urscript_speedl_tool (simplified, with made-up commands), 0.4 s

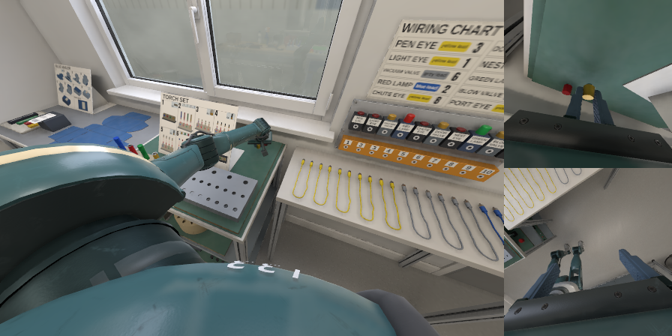R 481 83 -10, 0 100 0, 79 0 -61, 110. L 34 521 711, -1 82 57, -100 0 -1, 20. Base. Head 38 44. Camera 582, 0 70 72, 100 0 0

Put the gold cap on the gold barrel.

right: speedl(in_tool([0.000, 0.000, 0.000, 0.00, 0.00, 0.00]), a=5)
right: rq_move(0)
left: speedl(in_tool([-0.023, 0.033, -0.204, -0.12, -0.01, -0.15]), a=5)
left: rq_move(220)
set_base([0.000, 0.000, 0.000])
set_head([0.00, 0.00])
